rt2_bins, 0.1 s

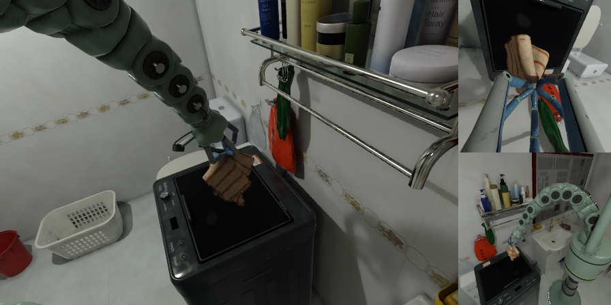R 464 457 1170, 31 38 -87, 66 58 48, 2, tips 0 -12 189, 10 -3 189, 3 5 186, -2 3 186, -5 -2 187. Camera 324 -132 1612, 19 78 -59, 92 -36 -17

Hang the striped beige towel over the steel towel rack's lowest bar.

0 128 128 128 128 128 128 201 128 128 128 128 128 128 128 128 128 128 128 128 128 128 128
